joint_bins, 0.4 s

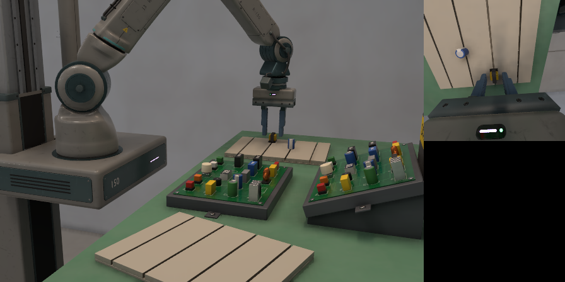R joints -26 33 19 105 -14 44 -40, 442 322 42, 0 0 -100, -100 -2 0, 34. Torso joints 440. Camera 699 -937 327, -32 92 -24, 94 33 1

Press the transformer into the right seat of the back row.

127 132 127 129 126 123 129 80 128
